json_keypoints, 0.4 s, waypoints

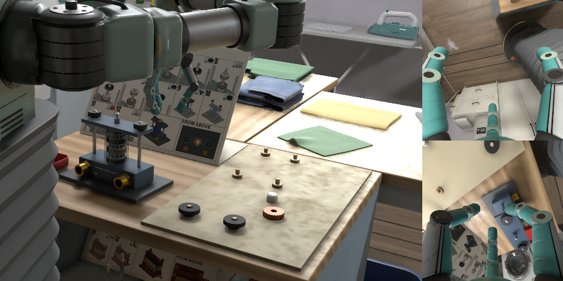R 480 -252 1064, 0 0 -100, -15 99 0, 47, tips 0 -32 147, 27 16 147, -27 16 147. L 360 275 1176, 0 0 -100, 0 -100 0, 142, tips 0 82 147, 71 -41 147, -71 -41 147. Base. Camera -762 -519 1429, 94 12 -33, 15 -99 7
{"right": {"points": [480.1, -251.6, 1183.8, 484.8, -285.3, 1063.9, 475.0, -218.8, 1063.6], "thumb": [0.0, -31.6, 146.9], "index": [27.2, 16.0, 146.5], "middle": [-27.4, 15.7, 146.9]}, "left": {"points": [360.2, 275.0, 1295.8, 360.0, 193.9, 1175.8, 360.0, 356.0, 1175.8], "thumb": [0.0, 82.0, 146.6], "index": [71.1, -41.0, 146.5], "middle": [-71.1, -41.0, 146.5]}, "base": [0.0, 0.0, 0.000]}

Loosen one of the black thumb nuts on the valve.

{"right": {"points": [493.8, -194.8, 1167.3, 498.4, -228.3, 1047.4, 488.7, -162.3, 1047.1], "index": [27.6, 16.1, 146.6], "middle": [-28.2, 16.1, 146.7]}, "left": {"points": [359.9, 274.8, 1296.0, 359.8, 193.7, 1176.0, 359.7, 355.8, 1175.9]}, "base": [-0.2, -0.3, 0.000]}
